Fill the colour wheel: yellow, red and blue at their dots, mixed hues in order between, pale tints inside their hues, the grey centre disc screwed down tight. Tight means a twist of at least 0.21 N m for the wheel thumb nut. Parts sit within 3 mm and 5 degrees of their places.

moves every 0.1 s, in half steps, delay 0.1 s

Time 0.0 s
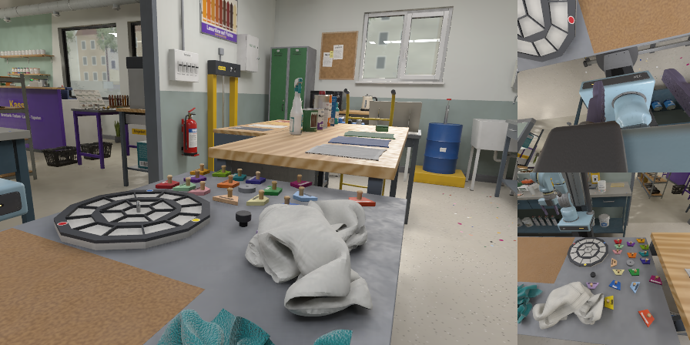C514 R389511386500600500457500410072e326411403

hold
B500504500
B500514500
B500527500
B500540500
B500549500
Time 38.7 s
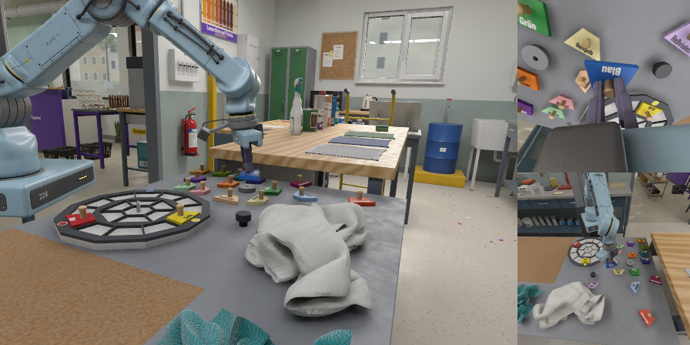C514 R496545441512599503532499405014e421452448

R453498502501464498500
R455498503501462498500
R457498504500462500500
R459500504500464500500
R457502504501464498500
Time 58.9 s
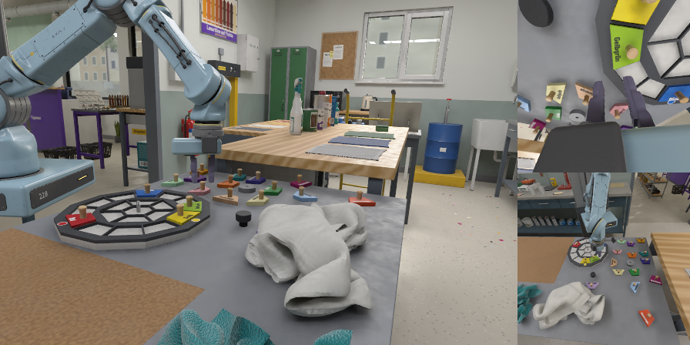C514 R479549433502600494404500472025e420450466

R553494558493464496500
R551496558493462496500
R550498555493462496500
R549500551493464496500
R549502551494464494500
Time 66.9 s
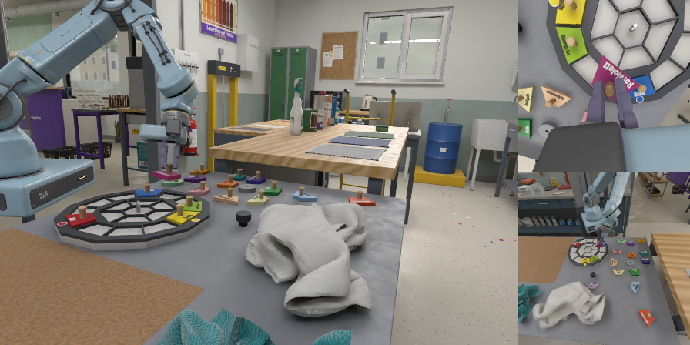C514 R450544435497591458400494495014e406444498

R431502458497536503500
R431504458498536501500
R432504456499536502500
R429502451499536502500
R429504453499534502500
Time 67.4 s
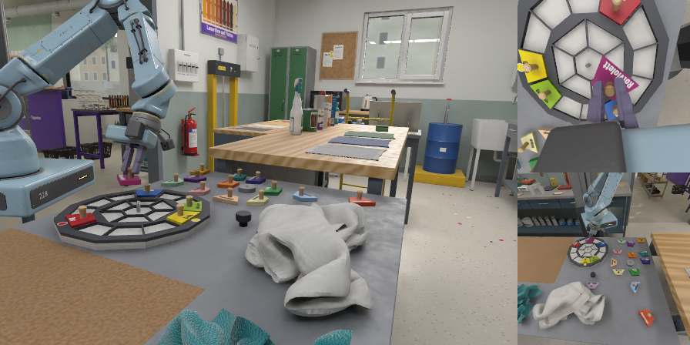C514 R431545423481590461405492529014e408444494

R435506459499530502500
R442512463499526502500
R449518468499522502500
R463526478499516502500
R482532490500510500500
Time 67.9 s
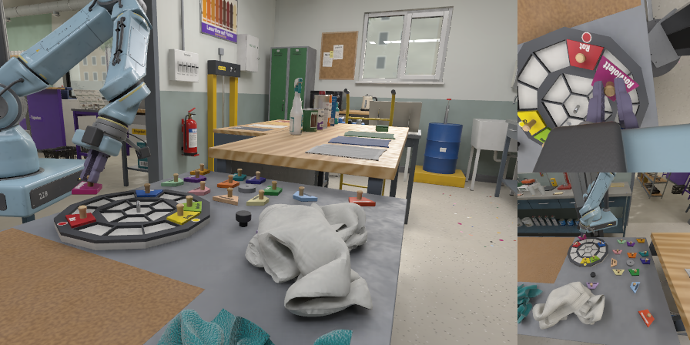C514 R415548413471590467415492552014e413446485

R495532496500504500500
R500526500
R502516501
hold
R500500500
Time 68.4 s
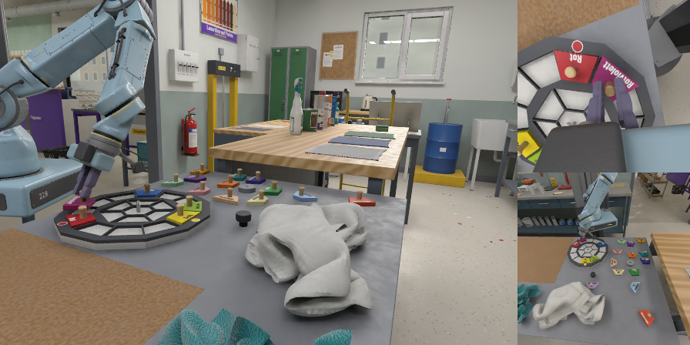C514 R413555412469589467417491555014e417450483

hold
hold
R500502500
R501504498499500502500
R500506500
R500506500
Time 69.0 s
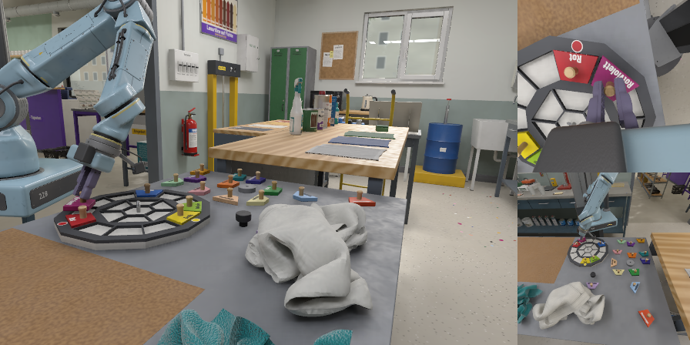C514 R413555412469589467417491554014e417450483

hold
hold
hold
R499502502
R501504502498500499500
R502506501
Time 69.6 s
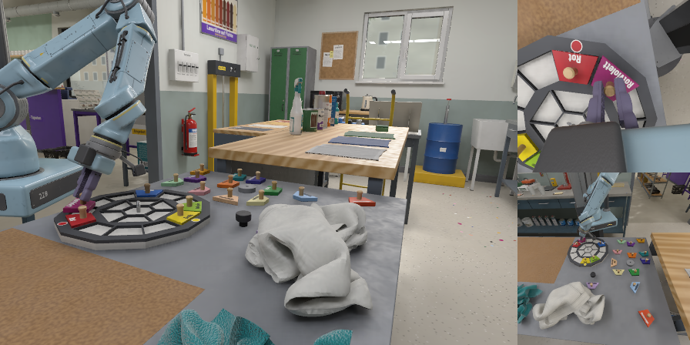C514 R413556412469589467417491555014e418451484

R502506501
R504504499
hold
R504500501
R504500501501500498500
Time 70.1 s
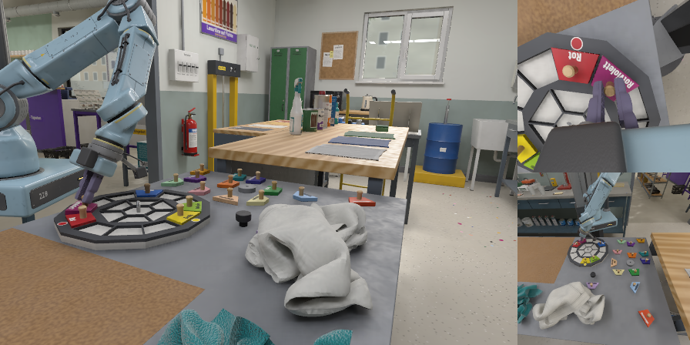C514 R414557412469589467417491555014e419452484

R502502501499500496500
R500502500500502492500
R500502500501502490500
R500502500502500488500
R498502499501500490500
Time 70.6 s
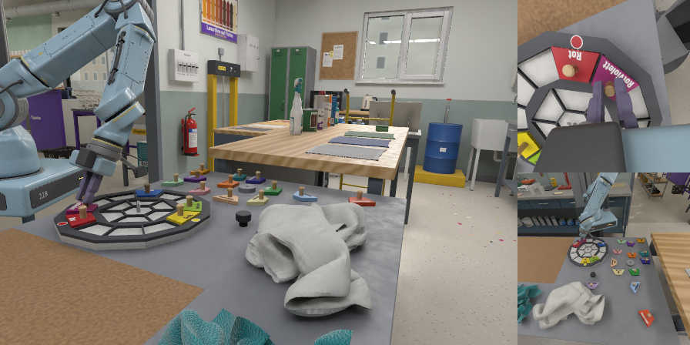C514 R414558412474591467417497555014e417449480

R498502499502500492500
R499502502502500494500
hold
hold
R500500500
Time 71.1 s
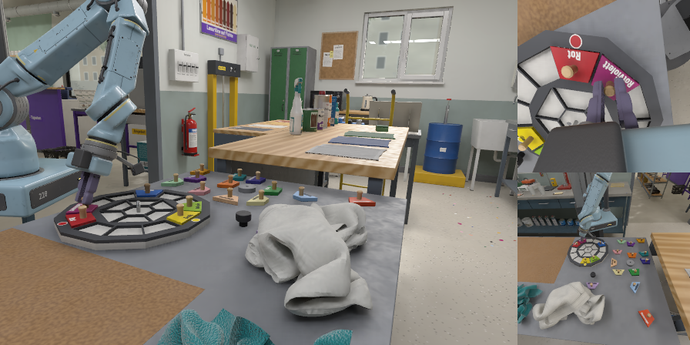C514 R414558412480592468417501555014e415446477

hold
R500500500500500500515
R500500500500500500511
hold
hold
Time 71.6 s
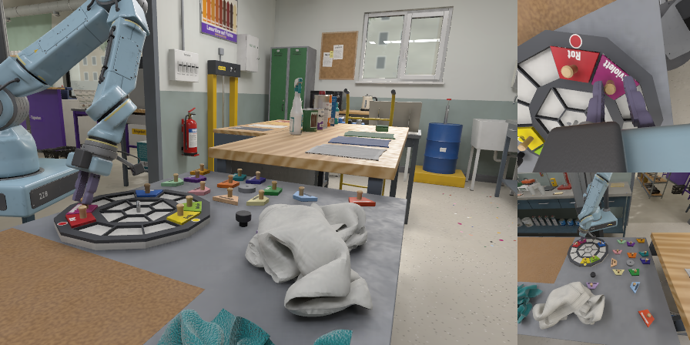C514 R414558412480592468417501555025e415446477

hold
R502500499
R503498497
hold
R500500500
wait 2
R501482502
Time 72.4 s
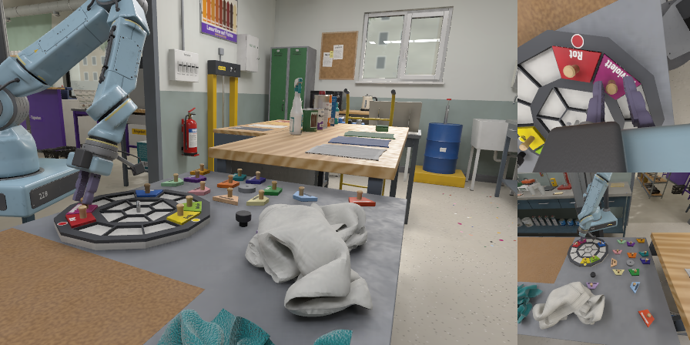C514 R415558412480592468417501555025e416446477

R505466506
R513460519502496499500
R528462532505494497500
R547468550505492497500
R562480565506488495500
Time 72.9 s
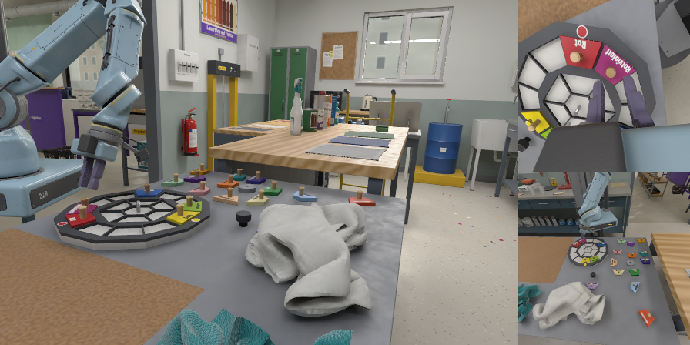C514 R418550416481593469415500553025e410441483

R568490573507488496500
R571494574510486495500
R573498575512486495500
R571500574512486495500
R571500576512484495500
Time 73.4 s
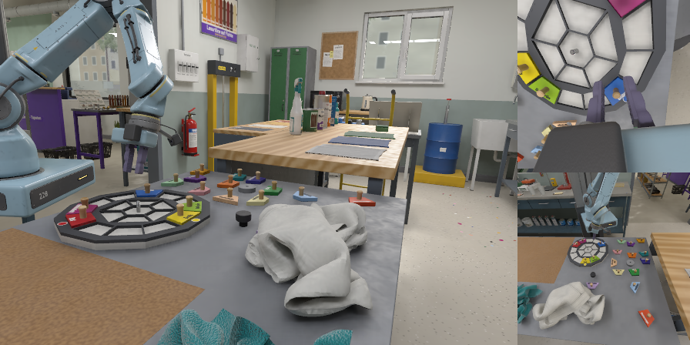C514 R438547437489596476409500542025e405441494

R569500575512484495504
R571500576512484495500
R572504579512484495500
R573508577512486495497
R571510574512486495500
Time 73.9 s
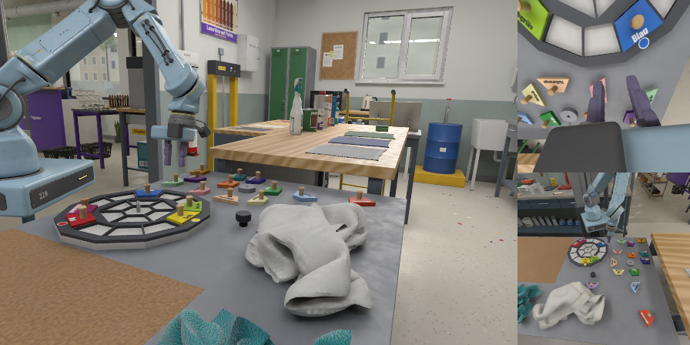C514 R458547459496599485404500528029e407445498

R571510570511486497500
R568508565511486497500
R563510561511488497500
R554512554509490499500
R549514546507492498500
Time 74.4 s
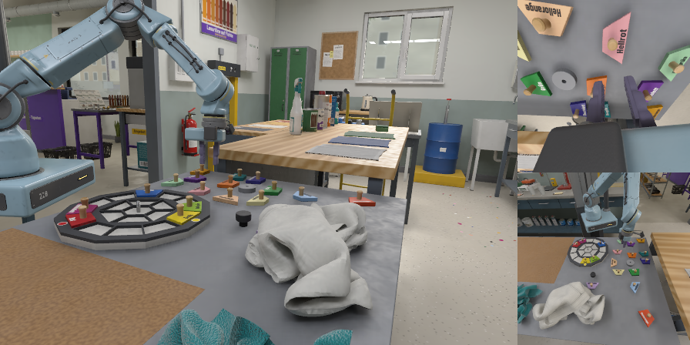C514 R475549476499600494401500517026e412451500

R542514540507492498500
R532518531504494499500
R523524522504496499504
R514528510502496499500
R506522502
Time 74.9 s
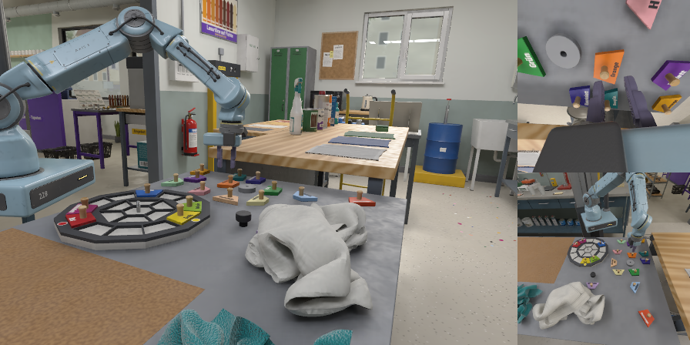C514 R485555486500600500401500510030e418461500

R499514502500500500497
hold
hold
hold
hold
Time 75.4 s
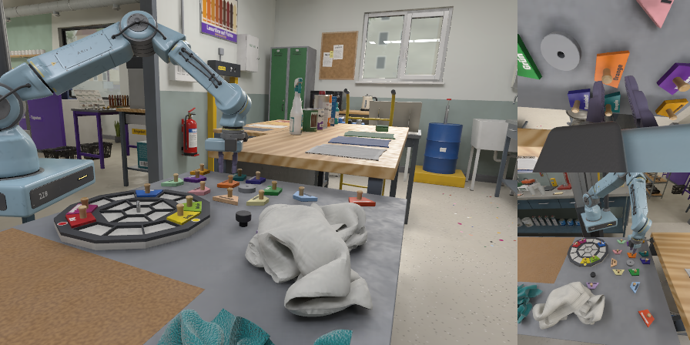C514 R485557486500600500400500510027e419462501

hold
R504504499
R508510500
R506518500
R500520500
R498518499
R499516502
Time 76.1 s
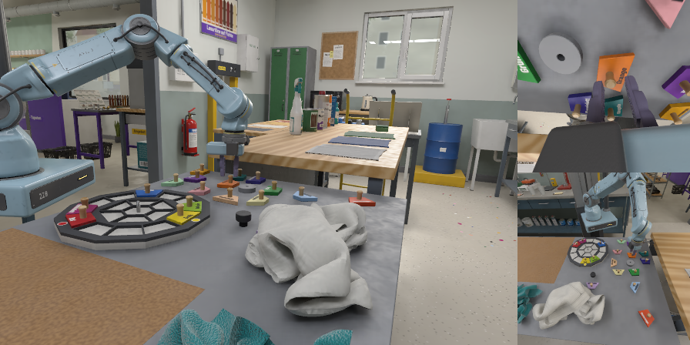C514 R486561486500600500400500510027e420464501

R499512502
R500508500
hold
R500502500
R500502500502500501484
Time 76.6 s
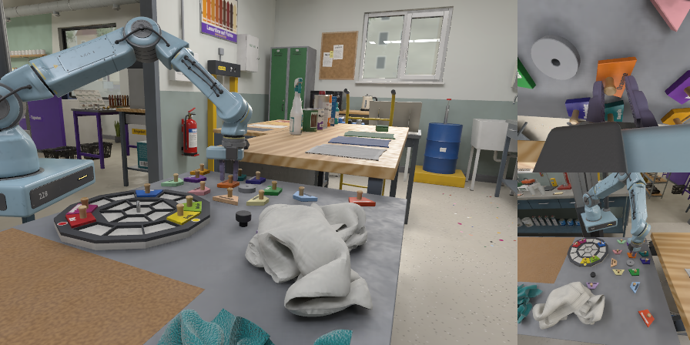C514 R486563486500600500400500510027e421465501

hold
hold
hold
hold
hold
R500500500501500498496
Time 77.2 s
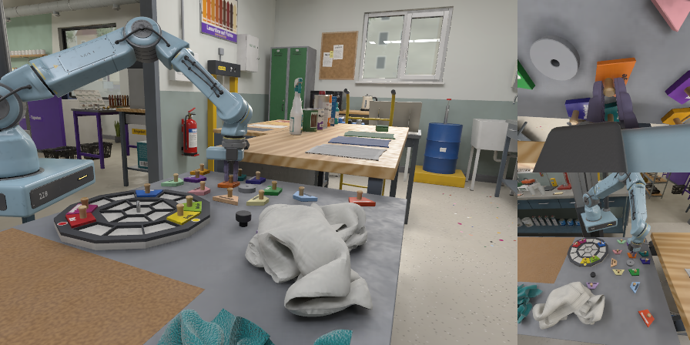C514 R486564486500600500400500510014e421466500

hold
hold
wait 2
R502482501
R501462502500498500500
R498446499499494502500
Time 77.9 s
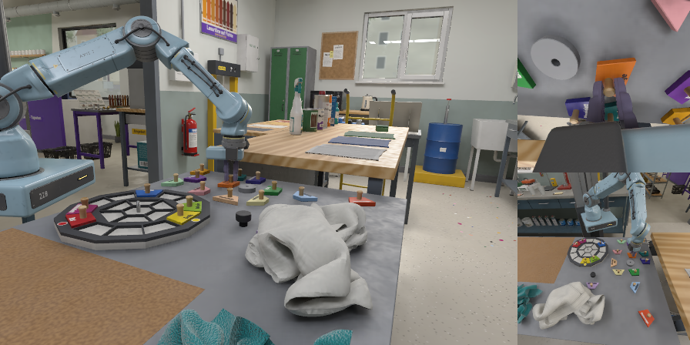C514 R486562486500600501400500510014e421464500

R493440489499488502500
R485444468499476502500
R476458449499468502500
R473474439501464502500
R471486439501462502500
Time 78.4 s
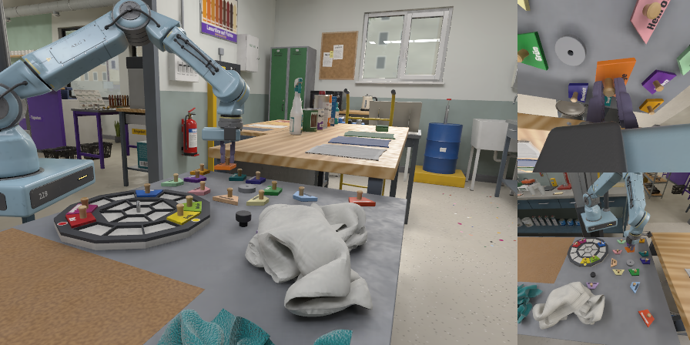C514 R482548479499600501401499489014e416452492

R473494439501464502500
R474498442499464502500
R475496444499462504500
R475494444499462504500
R475494444499464502500
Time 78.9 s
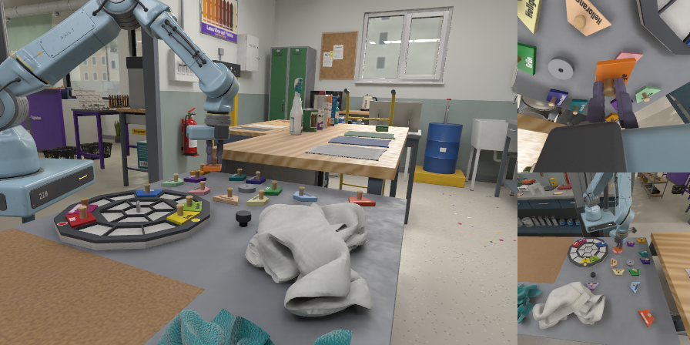C514 R475546463496600500411497455014e414445480

R473496446499464502500
R472496448499464502500
R474496448499464504500
R474496448499464504500
R473496450499462502500
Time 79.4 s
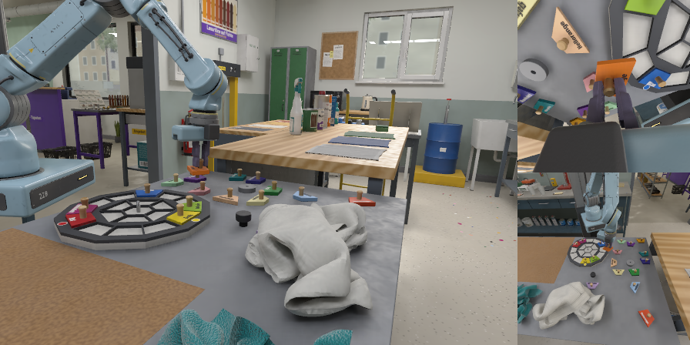C514 R468545448494600498432495427014e412440469

R476498449498462501500
R478500447498464501500
R479502445499464502500
R477500445499464502500
R477500445498464501500
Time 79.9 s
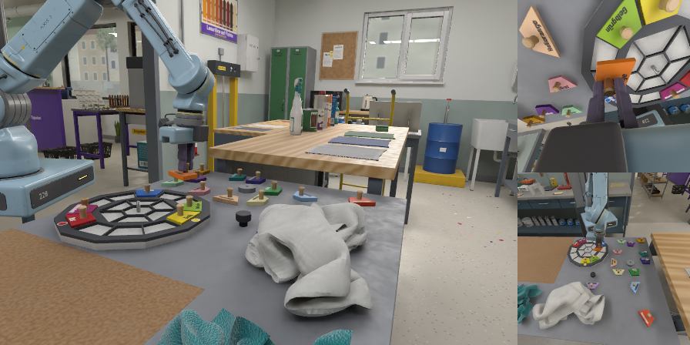C514 R461545433494600495462493408014e409438458

R477500447498464501500
R475502444498464501500
R476502442498462501500
R474502442498462501500
R473502444498464501500
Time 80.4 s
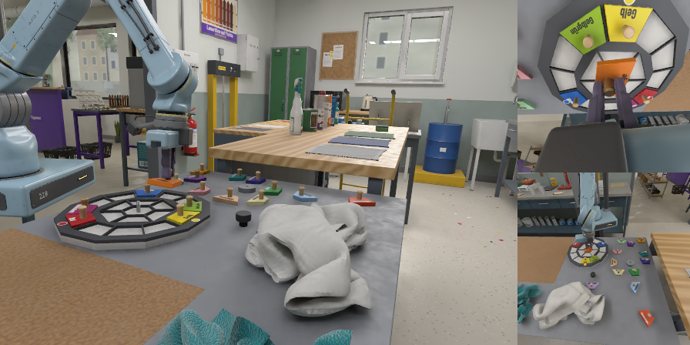C514 R455545418495599491497491400014e406436447

R472504441498464501500
R472506441498464499500
R472508435498464499500
R472508435498464499500
R476514440498468501500
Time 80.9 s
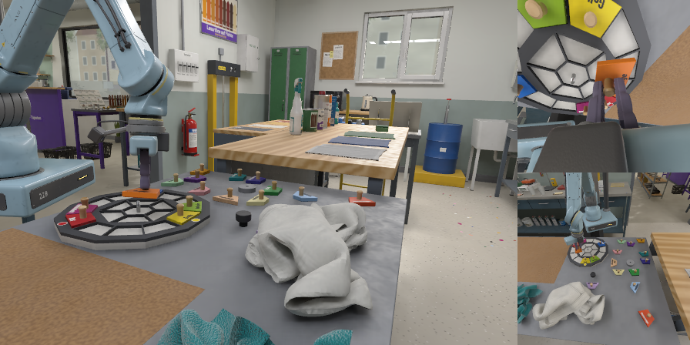C514 R447547401499599488532489406014e401435435

R480518450498474501500
R488528471500482500500
R495534490500490500500
R498530499
R500520500
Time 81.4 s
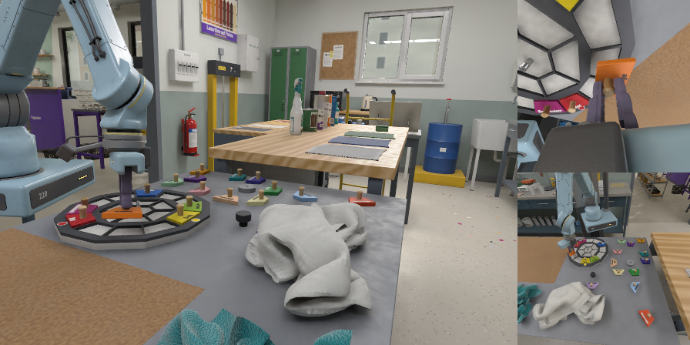C514 R443554392500599487549489413014e402439427

R498510499
R500504500
hold
hold
R498504501501498498500
R495510503503498497500
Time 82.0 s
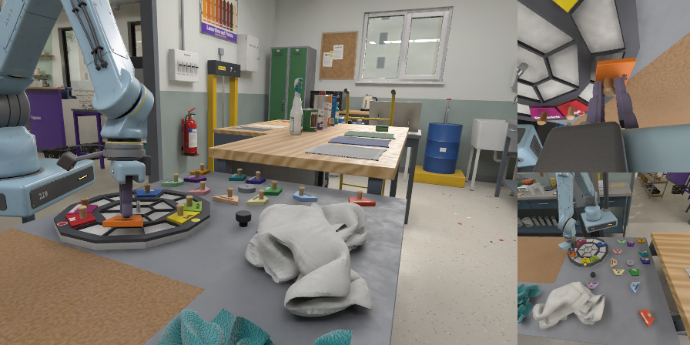C514 R443556392500599487549488413014e403440427

R498510501
R501508498
R500506500
hold
R500500500
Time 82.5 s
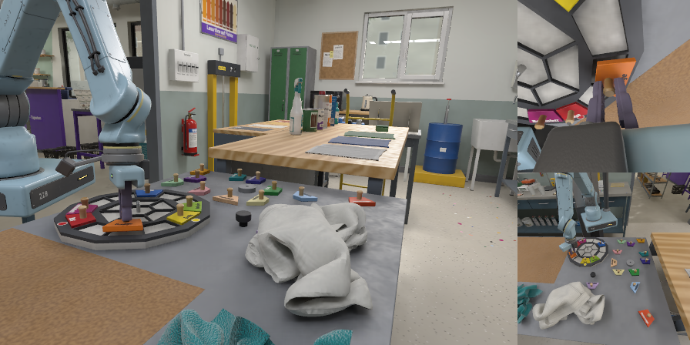C514 R443558392502599488549489414014e403440425

hold
R500500500
R500502500
R499506502501500498500
R499508502
R499506502
R501504504
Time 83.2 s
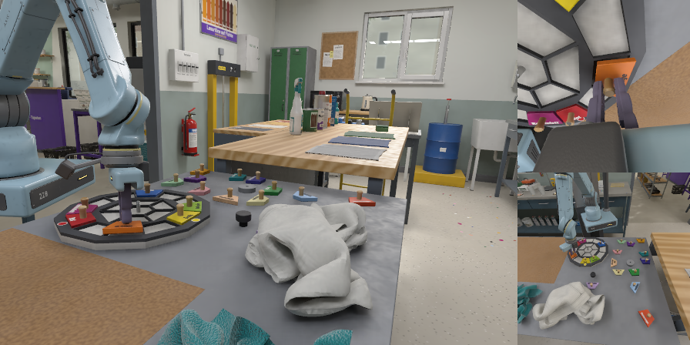C514 R443559393503599488549489413014e403441425

R501502504
R499502504
R499502504502500501500
R501502502506500502500
R502502501510500501500
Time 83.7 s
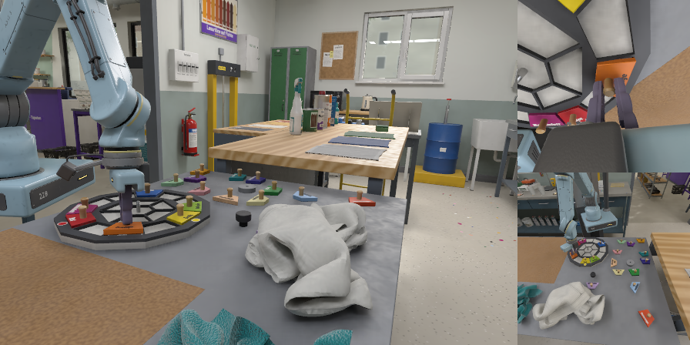C514 R442560394502599490549490413014e403441424

R502504501512500502500
R500502500512500502500
R500502500510500501500
R500504500506500500500
hold
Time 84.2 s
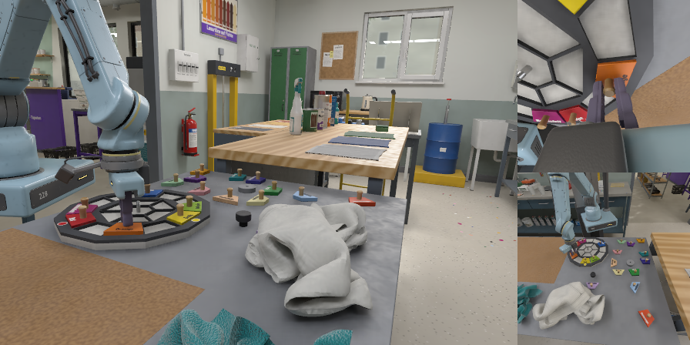C514 R443560393501600499549499413014e401443418

hold
R500500500
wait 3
R500500500500500500514
R500500500500500500511
hold
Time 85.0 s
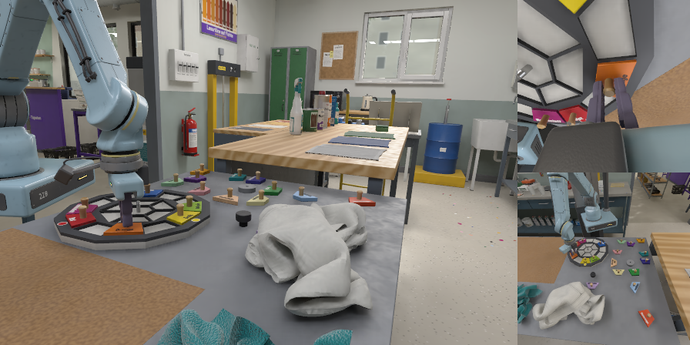C514 R443560393501600500549499413020e401443418

hold
hold
R499500502
hold
R499498502
hold
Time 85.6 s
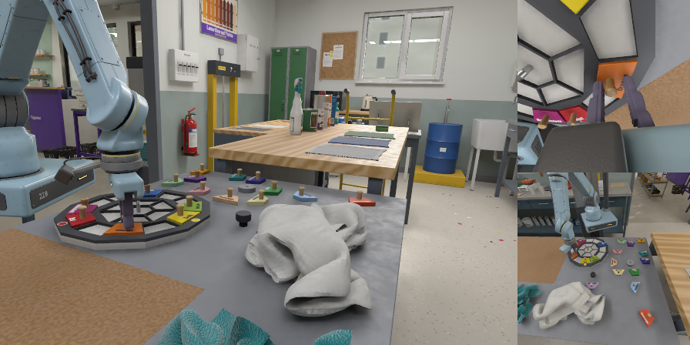C514 R442560394501600500549499413025e401443418

hold
hold
R500486500
R501470502
R510460514
R523458526502500501500
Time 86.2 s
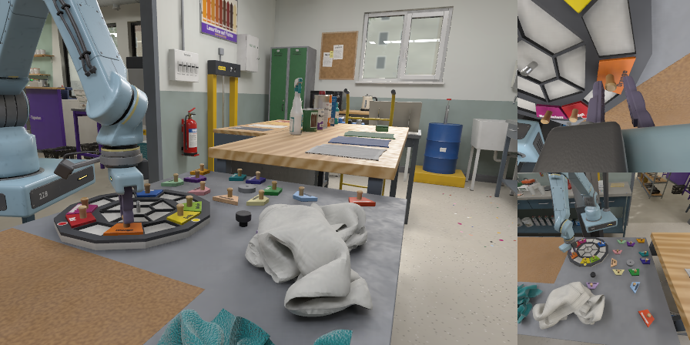C514 R443556394501600500549499413025e399439420

R539466543
R551478558
R563484567
R568486571
R568492571
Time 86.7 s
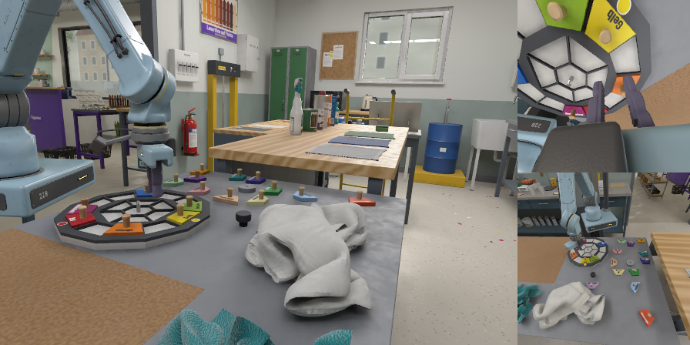C514 R454548407501600501549500413025e402438428

R568498571
R568500573
R567500575
R563500576
R563500576500500500500
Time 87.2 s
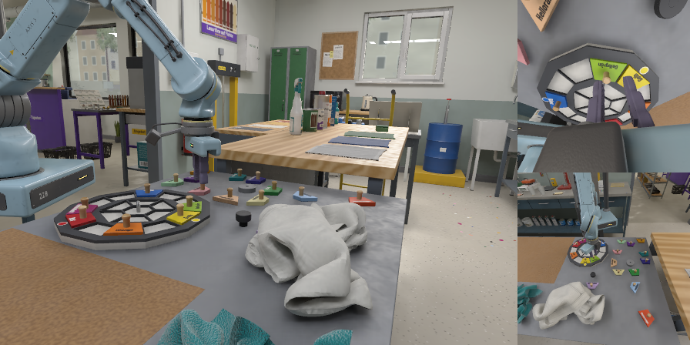C514 R475547429501600501549500413025e414444442

R565502574
R569502574500500500504
R571502574
R569502575500500500500
R565506574502500501497
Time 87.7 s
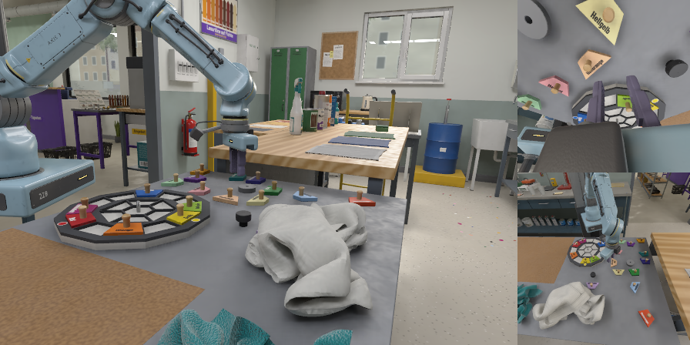C514 R493548450500600500549500413029e424456454

R564508570
R558510564500500500500
R550512555
R542514546
R536516538
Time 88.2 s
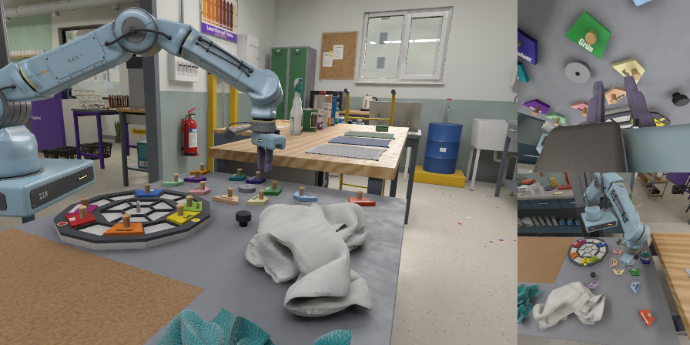C514 R508550466500600501549501413026e432469463

R527518529
R519522520500500500504
R510526514
R504524507
R501512502501500498497
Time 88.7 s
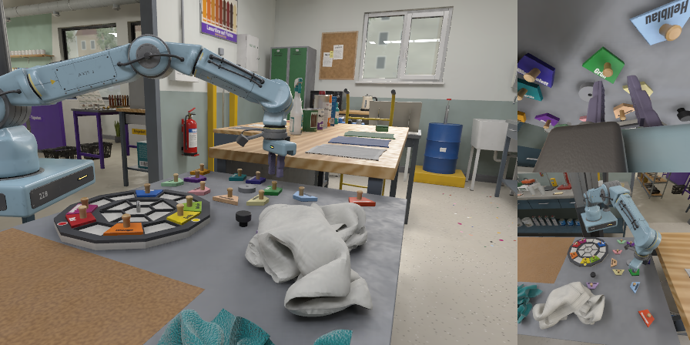C514 R514556473499600500549501413030e437482467

hold
hold
hold
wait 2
R500504500
R500510500499500502500
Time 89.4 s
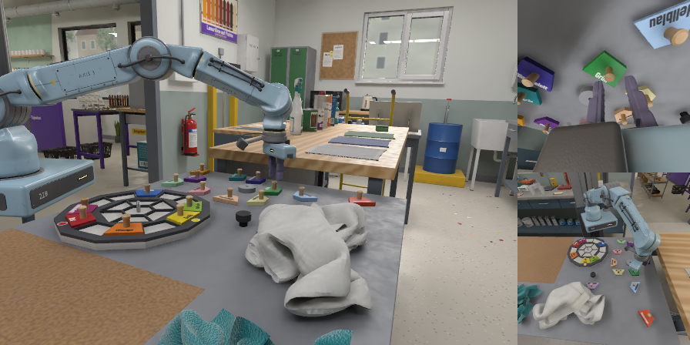C514 R514557474500600501549501413027e437481467

R500516500
R500518500
R501518498
R501518498
R500516500
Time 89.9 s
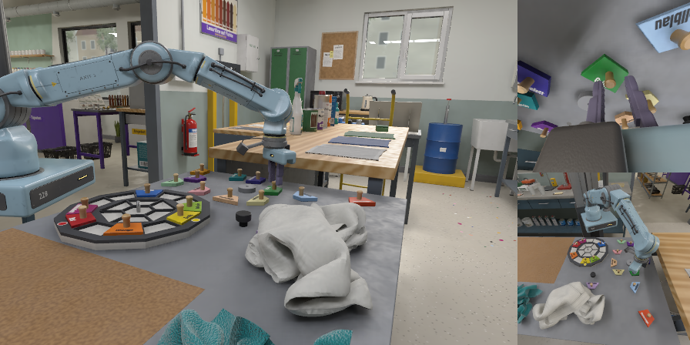C514 R514561473499600500549501413027e438485467

R499512502
hold
hold
R500500500498500499484
R500500500
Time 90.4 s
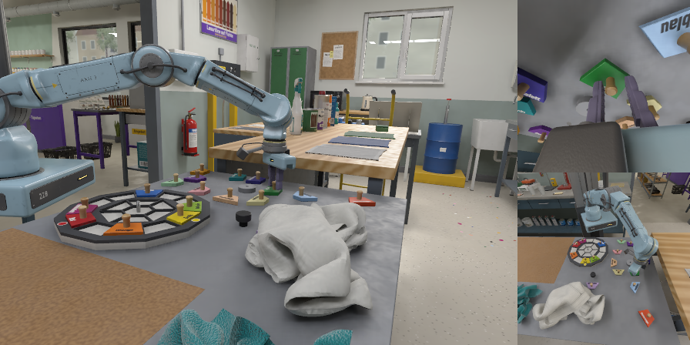C514 R514563474499600500549501413027e438486467

hold
hold
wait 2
R500500500500500500496
R500500500500500500505
hold
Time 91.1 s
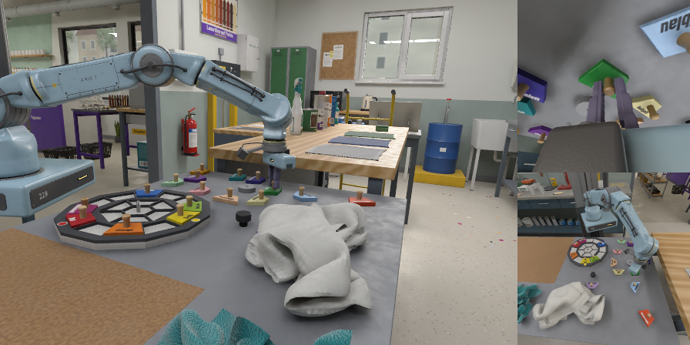C514 R514563474499600500549500413014e438485468

hold
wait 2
R500484500
R502468501500502500500
R500452500500506500500
R497446497502512501500
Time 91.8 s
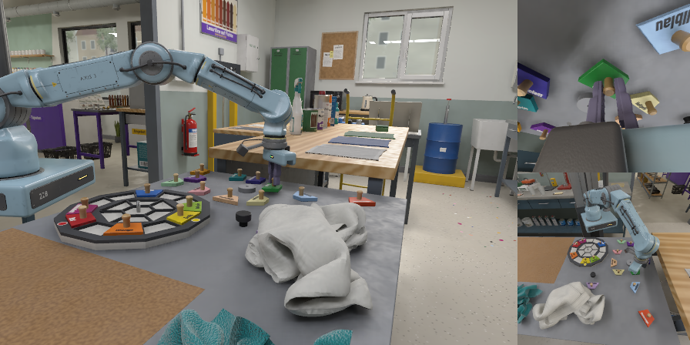C514 R515559474499600500548500412014e437482468

R486448490502522501500
R478460483501532502500
R471472479501536502500
R468482475501536502500
R466488475501536502500
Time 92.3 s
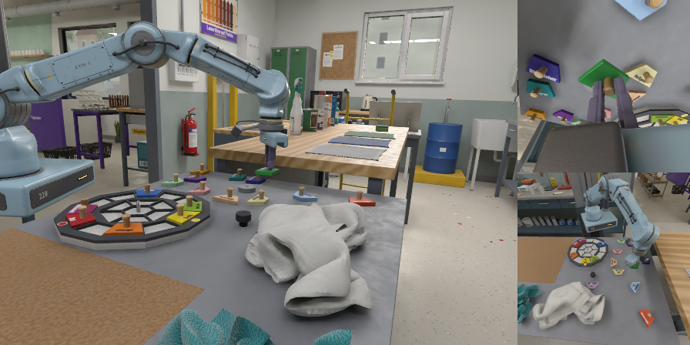C514 R509548470499600501524502403014e432470466

R465492477501536502500
R467492479501534502500
R467492479501534502500
R469494480501536502500
R473496479501536502500
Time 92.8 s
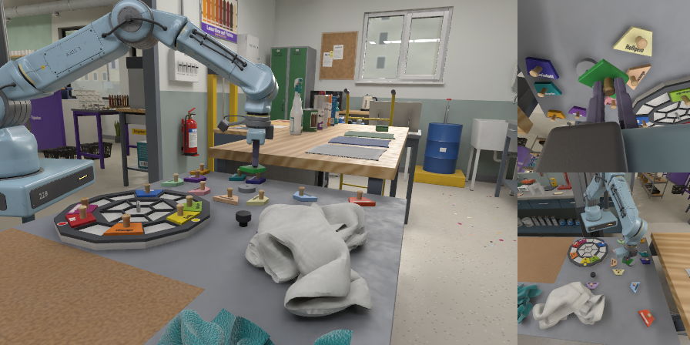C514 R500546463498600504490503401014e427459464

R474496477502536501500
R472498477502536501500
R469498478502536501500
R470500476501536502500
R469500478502536501500
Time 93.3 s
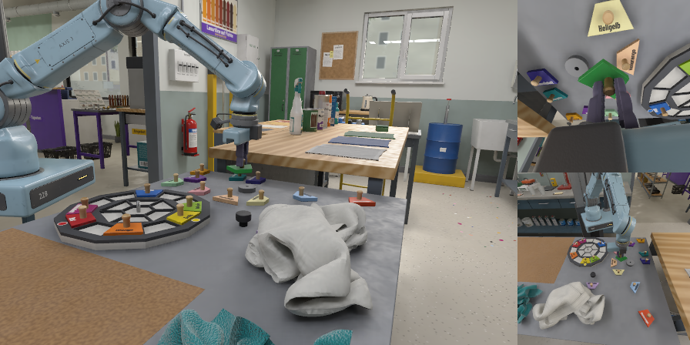C514 R492545457499600506456505410014e423453463

R469500478502534501500
R470498480502534501500
R473498479502536501500
R473498479502536501500
R469500478502536501500
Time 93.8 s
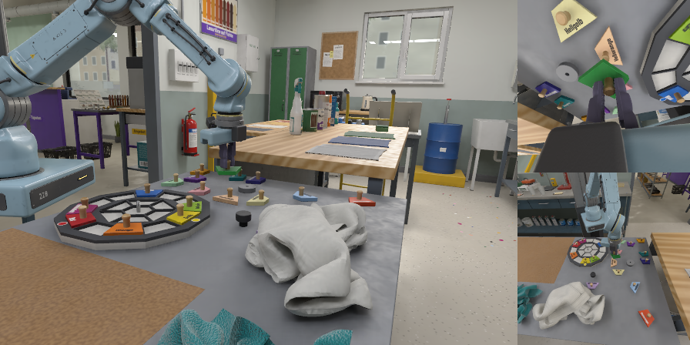C514 R484545451501600508429506430014e418447462

R469500478502536501500
R469500478502536501500
R470502474502536501500
R472504475502536499500
R470504474502536499500
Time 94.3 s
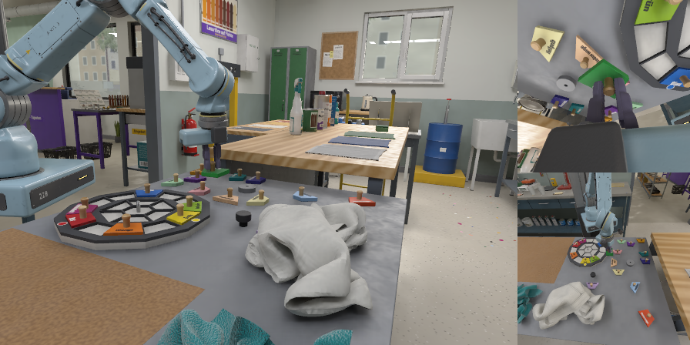C514 R476545445504599509409507459014e414442461

R468504475502534501500
R466504473502534501500
R466508473501536498500
R466516473501536498500
R470524476501532498500
